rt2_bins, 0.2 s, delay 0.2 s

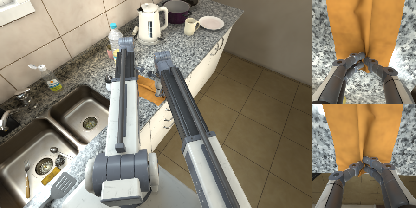R 489 358 918, 2 0 -100, 99 10 2, 0, tips 0 -9 146, 12 4 147, -12 4 147. L 472 546 918, 2 0 -100, -99 -10 -2, 0, tips 0 7 146, 12 -5 147, -12 -6 147. Camera 18 44 1634, 46 34 -82, 60 -80 0

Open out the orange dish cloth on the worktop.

0 128 128 145 128 129 128 255 128 128 128 128 128 128 128 128 128 128 128 146 128 128 129 255 128 128 128 128 128 128 128 128 128
